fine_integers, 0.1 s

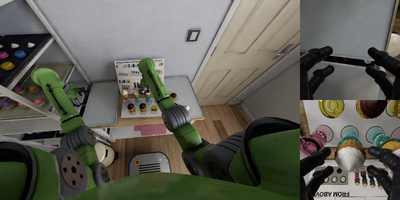R 575 -33 180, 10 -1 -99, 0 100 -1, 59, tips 19 -38 147, 18 37 147, -18 38 147, -18 -38 147. L 510 407 229, 21 0 -98, -98 0 -21, 57, tips 18 36 147, 18 -36 147, -18 -36 147, -18 36 147. Base. Camera 104 -5 781, 54 -5 -84, -9 -100 0
57474,-3256,17987,27,30397,-87,5941,1863,-3801,14653,1842,3740,14677,-1842,3771,14659,-1842,-3791,14700,50962,40700,22890,-21085,21178,-2237,5664,1819,3634,14688,1842,-3630,14675,-1842,-3572,14679,-1842,3649,14689,0,0,0

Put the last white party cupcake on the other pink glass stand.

57484,-3244,20014,32,30413,-86,5990,1863,-3823,14655,1842,3777,14680,-1842,3807,14662,-1842,-3828,14703,50965,40701,22887,-21082,21177,-2220,5656,1822,3632,14692,1842,-3695,14617,-1842,-3586,14709,-1842,3707,14666,-18,2,0
